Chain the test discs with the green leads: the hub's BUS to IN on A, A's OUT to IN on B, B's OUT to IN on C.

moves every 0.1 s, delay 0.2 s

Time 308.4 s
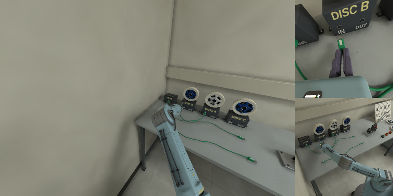C530 R585644447556548567577500436006e522587347

R503500506
R501499503
R500500502
R500500501
hold
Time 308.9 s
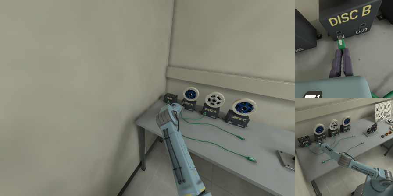C530 R588644451557547567576500435006e526589349

hold
R500500500
hold
R501500500
R501500501
R502499503
R503499505
R504500505
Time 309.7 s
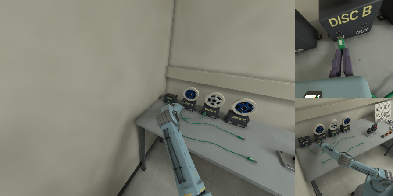C530 R589644452557547567576500436006e527589349

R504500505
R504500506
R504501506
R503501506
R505501508
